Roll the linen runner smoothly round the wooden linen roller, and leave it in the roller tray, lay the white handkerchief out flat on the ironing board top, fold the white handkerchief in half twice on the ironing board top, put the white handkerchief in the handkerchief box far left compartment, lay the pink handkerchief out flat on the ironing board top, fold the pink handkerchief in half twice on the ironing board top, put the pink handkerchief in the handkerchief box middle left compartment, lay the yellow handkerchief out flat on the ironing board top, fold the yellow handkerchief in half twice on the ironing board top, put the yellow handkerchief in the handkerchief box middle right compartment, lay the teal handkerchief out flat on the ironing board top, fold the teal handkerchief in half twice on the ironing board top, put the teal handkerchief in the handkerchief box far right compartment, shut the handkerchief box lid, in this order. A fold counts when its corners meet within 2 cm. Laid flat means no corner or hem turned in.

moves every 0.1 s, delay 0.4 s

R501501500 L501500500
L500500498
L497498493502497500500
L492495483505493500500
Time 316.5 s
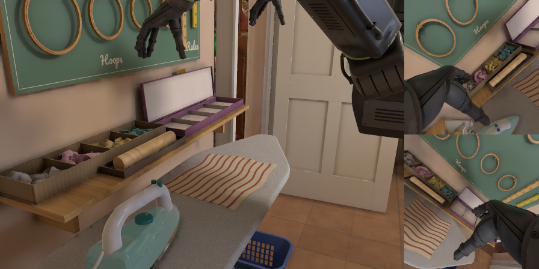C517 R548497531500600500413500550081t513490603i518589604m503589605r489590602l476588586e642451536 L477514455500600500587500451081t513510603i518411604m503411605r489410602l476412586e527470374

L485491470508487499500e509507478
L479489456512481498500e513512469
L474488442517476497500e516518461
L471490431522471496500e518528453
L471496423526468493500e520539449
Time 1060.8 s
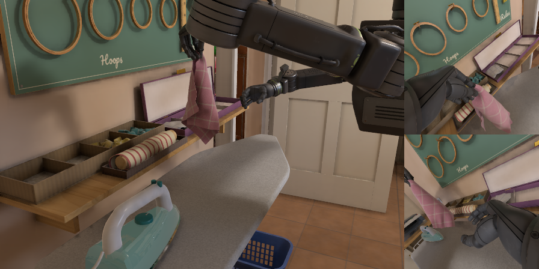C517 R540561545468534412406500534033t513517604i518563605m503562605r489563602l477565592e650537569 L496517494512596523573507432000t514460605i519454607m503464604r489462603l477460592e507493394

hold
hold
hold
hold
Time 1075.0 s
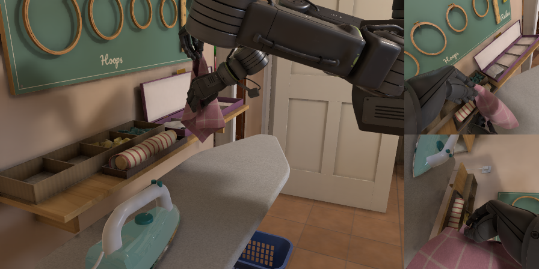C517 R495553485468575559412500452004t512529604i518549605m503543605r489540603l476541592e566490530 L496517494512596523573507432000t514460605i519454607m503465603r489462603l477460592e507493394

Rt502517493
hold
Ri500492497r500499500
Rm501495498
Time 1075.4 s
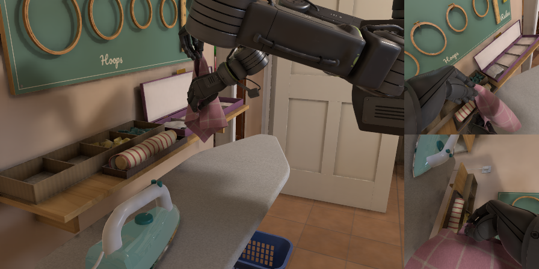C517 R495553485468575559412500452000t513534603i518546604m503541605r489540602l477542591e566491530 L496517494512596523573507432000t514460605i519454607m503465603r489462603l477460592e507493394

Rt502515494l500499500
hold
hold
R509496499498501499500t501515493i499491496r500499500 L499501499501500499500
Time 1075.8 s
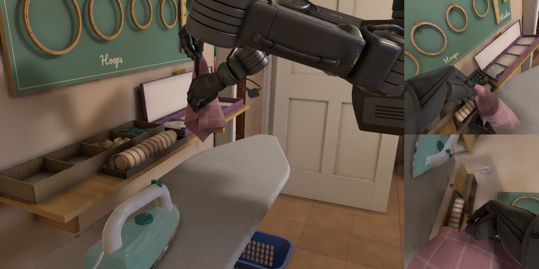C517 R495553485468575559412500452000t513536603i518546605m503541604r489540602l476541591e566491530 L496517494512596523573507432000t514460605i519454607m503465603r489462603l477460592e507493394

R516492499496501498500m501495497 L496502497
R522489498494502497500 L493502496502500498500
R524487497493502497500e511488510 L492503496502500498500
R525487497493502497500 L492503496502500498500
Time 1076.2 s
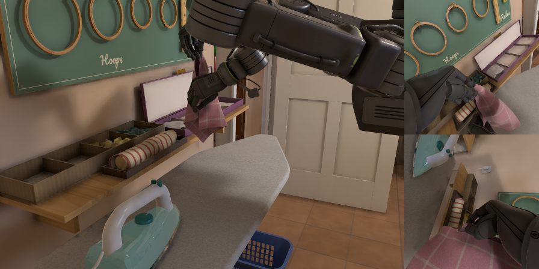C517 R495553485468575559412500452000t514536603i518546605m503540605r489539602l476540591e566491530 L496517494512596523573507432000t514460605i519454607m503465603r489462603l477460592e507493394

R526487497493502497500 L492503496502500498500
R526487498493502496500 L493502496502500498500
R525488499493502496500 L494502496502500498500
R524487499493502496500 L494502497502500498500
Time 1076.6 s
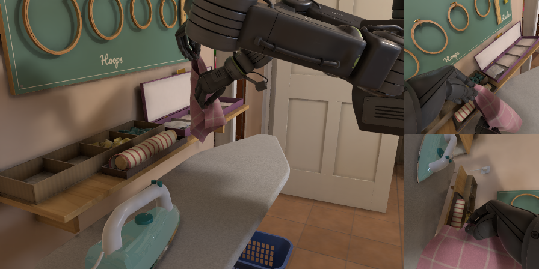C517 R502549484472579554411499454000t514536603i518546605m503541605r489538602l476540591e569487533 L494518493515596525573507432000t514460605i519454607m503465603r489462603l477460592e506495392

R523487498493502496500 L493503497502500498500
R523487497493502496500 L492504496502500498500
R522488497494502497500 L493504496
R517491498 L495503497502499499500
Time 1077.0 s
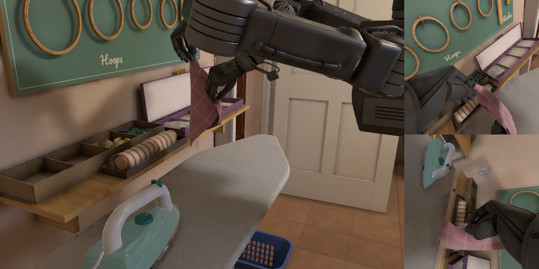C517 R508546483475584549410499456000t514536603i518546605m503541605r489538602l476540591e572485536 L491518492517595527573506432000t514460605i519454607m503465603r489462603l477460592e506496391

hold
R505498499499500499500
L500500500500500500500
hold
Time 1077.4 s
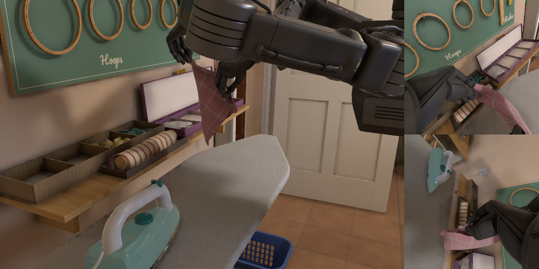C517 R515542483479588543410499457000t514536603i518546605m503541605r489538602l476541592e576483540 L489519491519594529574506432000t514460605i519454607m503465603r489462603l477460592e506498389

hold
hold
Rl501498499
hold
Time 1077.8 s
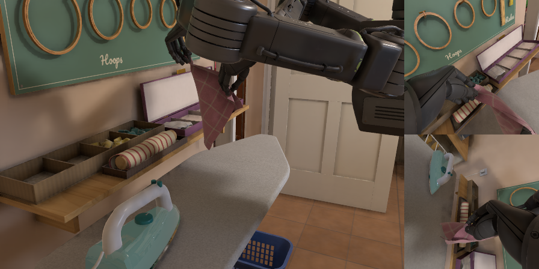C517 R516541482480588542410500457000t514536603i518546605m503541605r489538602l476542592e577483541 L489519491519594530574506433000t514460605i519454607m503465603r489462603l477460592e506498389

hold
hold
hold
Rl501499500
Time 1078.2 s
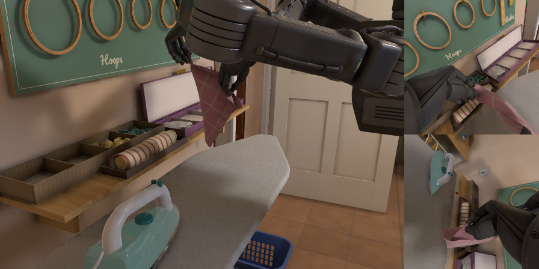C517 R516541482480589542410500457000t514536603i518546605m503541605r489538602l476542592e577483541 L489519491519594529574506433000t514460605i519454607m503465603r489462603l477460592e506498389

hold
hold
hold
hold
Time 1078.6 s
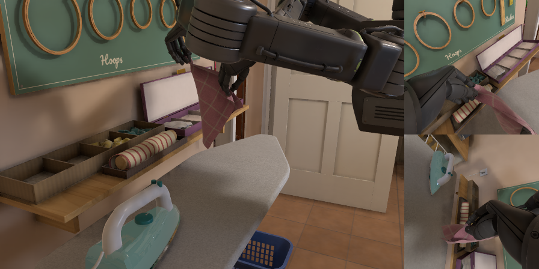C517 R516541482480589542410500457000t514536603i518546605m503541605r489538602l476542592e577483541 L489519491519594529574506433000t514460605i519454607m503465603r489462603l477460592e506498389

hold
hold
hold
hold
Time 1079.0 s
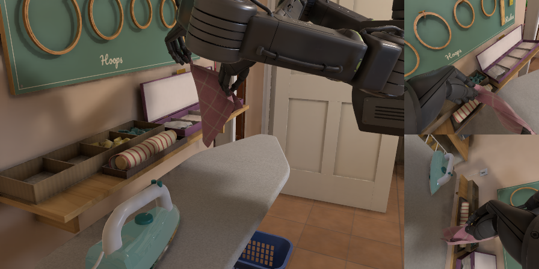C517 R516541482480589542410500457000t514536603i518546605m503541605r489538602l476543592e577483541 L488519491519594529574506433000t514460605i519454607m503465603r489462603l477460592e506498389

hold
hold
hold
hold
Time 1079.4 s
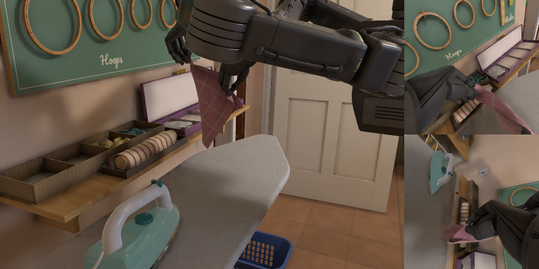C517 R516541482480589542410500457000t514536603i518546605m503541605r489538602l476543592e577483541 L488519491519594529574506433000t514460605i519454607m503465603r489462603l477460592e506498389

hold
hold
hold
hold
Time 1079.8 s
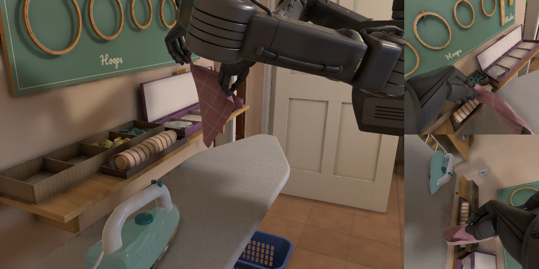C517 R516541482480589542410500457000t514536603i518546605m503541605r489538602l476543592e577483541 L488519491519594529574506433000t514460605i519454607m503465603r489462603l477460592e506498389

hold
hold
hold
hold
hold
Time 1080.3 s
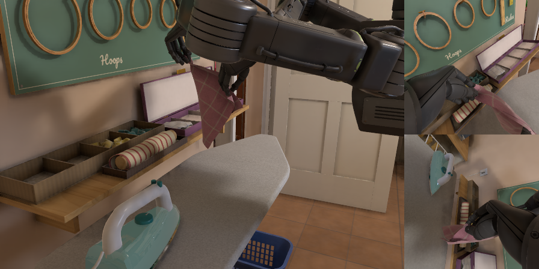C517 R516541482480589542410500457000t514536603i518546605m503541605r489538602l476543592e577483541 L488519491519594529574506433000t514460605i519454607m503465603r489462603l477460592e506498389

R502495505496499500500 L499501498
R502490510492498499500 L498503496501500500500
R502485514488497497500 L497504494
R502483515487496497500 L497504494502500499500
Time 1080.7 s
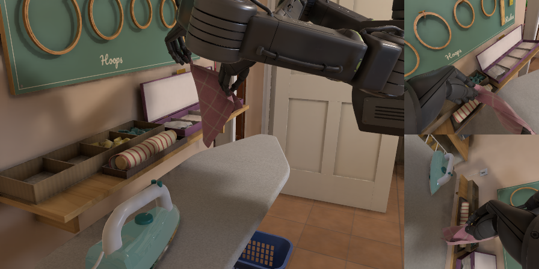C517 R516541482480589542410500457000t514536603i518546605m503541605r489538602l476543592e577483541 L488519491519594529574506433000t514460605i519454607m503465603r489462603l477460592e506498389

R502482515486496496500l500498499 L497503493
R501483514487496497500e521505522 L497503493
R501484512488497497500 L497501493502500499500t501484493i497514495m500499500r500497500l500498500
R502485511490497497500 L496501493t499494497i498509497m500497501l500497500
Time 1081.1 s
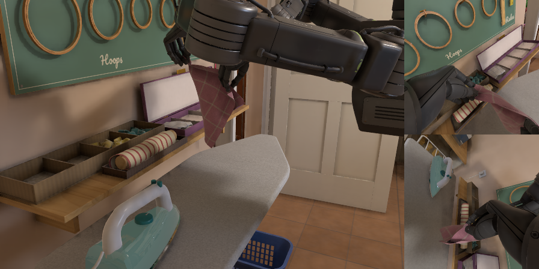C517 R517537485482593533411498455000t513536603i518546605m503541605r489538602l477542592e581484547 L487520490520593530574506433000t514460605i519454607m503465603r489462603l477460592e506499387

R502485510491497497500 L496499494502499498500t499508500i499499499m500489502r500492500l500493500
R502486509491497498500 L496499494502499498500t499504500i500501499m500494502r500498500l500496500
R502487509492497498500 L495498494502499497500t499506499i499498498m501488501r500494500l500494500
R502488508492497498500 L494498493502500498500t499500499i500499499m501496501r500499500l500499500
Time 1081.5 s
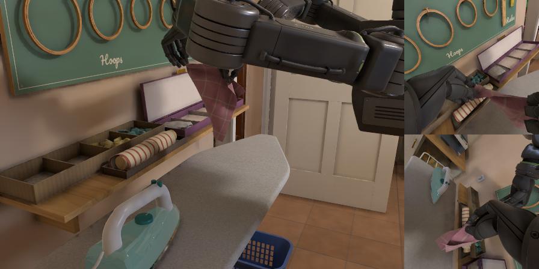C517 R517533488484596521412496452000t513536603i518546605m503541605r489538602l477542592e586485552 L487521488521593532574507433000t513460605i518454607m503464603r489461602l477459592e507500386

R502490508492497498500 L494498492503500498500t499506498i500493497m500493500r500493500l500495500
R501491507492496498500 L494498492503500498500t500503499i500495499m500498500r500497500l500497500
R501492507493497498500 L495500491506499495500t500507500i500492501m500494500r501492500l501494500
R501492508495497498500 L496502490508498493500t500504501i500495502m500496500r500495500l500495500
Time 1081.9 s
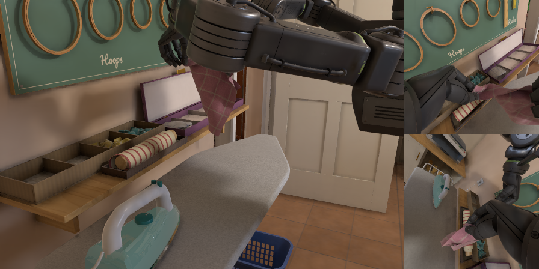C517 R517528491486598512414494449000t513536603i518546605m503541605r489538602l478541591e590487556 L485520486523591534574506433000t513468605i517456606m504454605r489455602l477453592e507501384

R501493508496497498500 L496506489510497491500t500508501i500492501m500491500r500491500l500493500
R501493508497497498500i499491497 L497508487512496490500t500503500i500497500m500497500r500497500l500496500
R501493508497497498500 L498511486512496490500t500507500i500493500m500493500r500493500l500492500
R500493508497497498500 L500514485512496490500t500502500i500499500m500499500r500499500l500497500
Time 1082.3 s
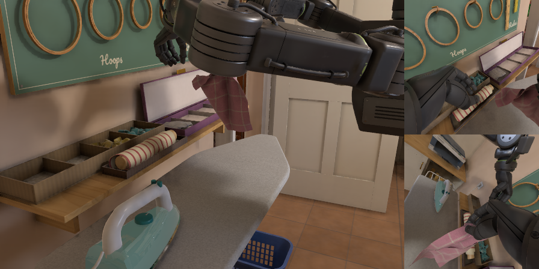C517 R517525493488599503416492447000t513536603i518546605m503541605r489538602l477541591e593489559 L483519484526589538575507434012t512473604i518448605m504449605r489449602l477448592e507503382

R500494508497497498500 L501518484512497490500t500504500i500496500m500496500r500496500l500495500
R500494508497497498500 L501520483512497489500i500499500l500498500
R500495508497497498500 L501522481513496489500i500498500
R499494508497497498500 L501523480513496489500
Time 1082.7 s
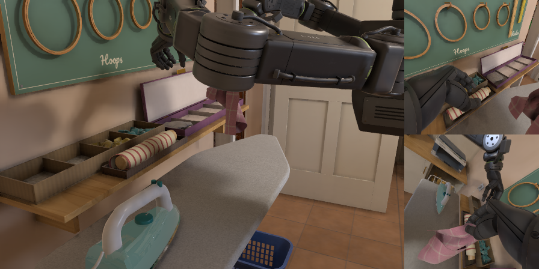C517 R517523495490600499417492444000t513536603i518546605m503541605r489538602l477541591e594491560 L482522481533581549578506438025t512479604i518442605m504442605r489442602l477440592e509507376

R499495508497497498500 L502525479512496490500
R499495508497497498500 L503528479512496490500m500501500r500501500
R499495509497497499500 L504530478512497490500i500501500
R499496509497497498500 L505532478512497489500t500499500l500501500
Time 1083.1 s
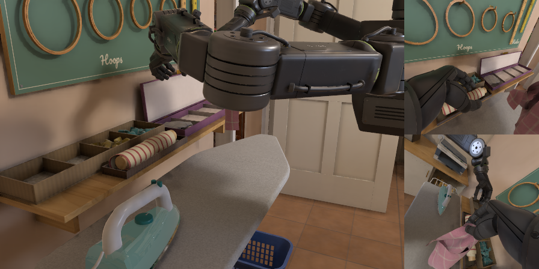C517 R517521498493600496419492442000t513536603i518546605m503541605r489538602l477541591e594492561 L482527476539570560581505441029t512482604i518440605m504439605r489439602l477438592e512512369

R498497509497497498500 L505534476512496489500
R497497509497497498500 L506536474512496489500t501500500
R497497510496497499500 L507538472512496490500t500499500
R498498510497497499500 L508538472512496490500
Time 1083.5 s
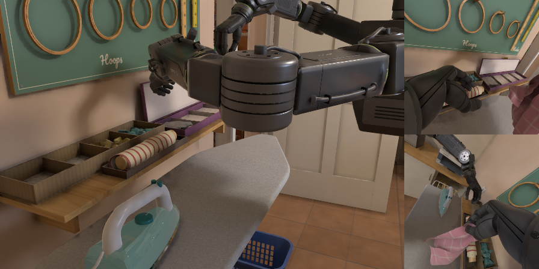C517 R516519500495600492421491440000t513536603i518546605m503541605r489538602l477541591e595494562 L483535470543557570583504445029t512482604i518440605m504440605r489440602l477438592e517518361

L507529479
R500499504499499499500 L504517488505498496500
hold
R501500501
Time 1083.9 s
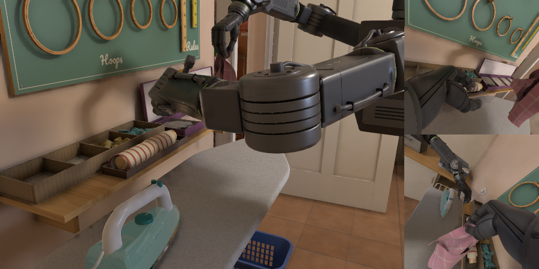C517 R515518503497599489423491437000t513536603i518546605m503541605r489538602l477541591e594495562 L484545462546542578586501449028t513481604i518440605m504440605r489440602l477439592e523522354

hold
hold
hold
hold
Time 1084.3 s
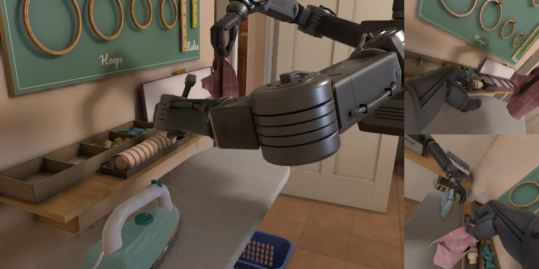C517 R515518504498599487423491437000t513536603i518546605m503541605r489538602l477541591e594497562 L485551458546535582587500450027t512480604i518440605m504440605r489440602l477439592e527525351

hold
hold
hold
hold
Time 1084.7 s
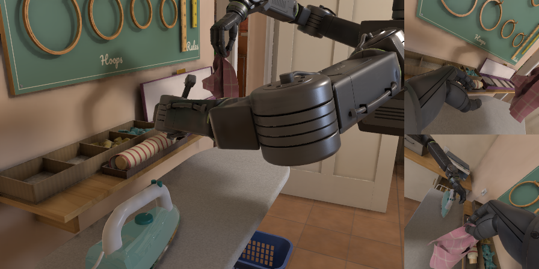C517 R515518504498599487423491437000t513536603i518546605m503541605r489538602l477541591e594497562 L485551458546535581587500450027t512480604i518440605m504440605r489440602l477439592e527525351

hold
hold
hold
hold
